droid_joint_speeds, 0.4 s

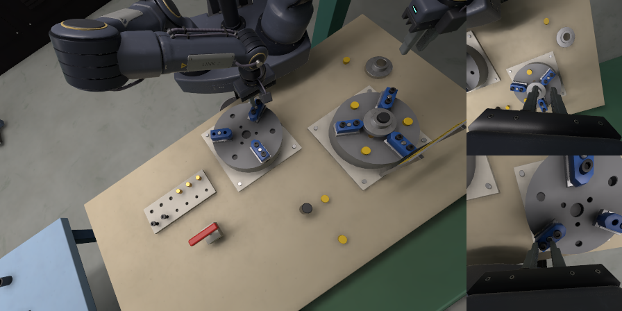R joints -10 59 47 124 -70 58 -90, 256 33 132, -1 0 -100, 33 -95 0, 24. L joints 26 -4 -1 113 -20 62 -20, 303 398 292, 0 -1 -100, 0 100 -1, 24. Torso joints 589. Base. Camera 638 22 763, -31 -14 -94, 13 97 -19

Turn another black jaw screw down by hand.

[0.14, 0.13, 0.18, 0.00, -0.11, 0.18, -1.68, 1.00, 0.00, 0.00, 0.00, 0.00, 0.00, 0.00, 0.00, 0.78, -0.001, 0.000, 0.000, 0.000]
